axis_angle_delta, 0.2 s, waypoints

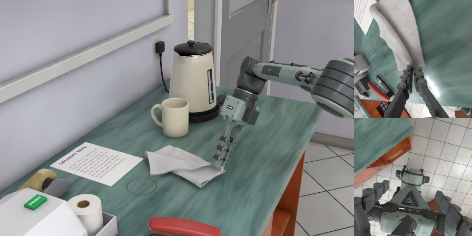R 332 27 259, 0 0 -100, 0 -100 0, 116. L 277 579 39, -20 45 -87, 35 -80 -49, 3. Camera -591 962 614, 86 -27 -43, -30 -95 -1

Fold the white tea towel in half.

right position: 0.0 0.0 0.0
left position: 0.1 -0.5 -0.8; rotation: -0.52 0.77 -0.36 0.1; gripper: 1.5
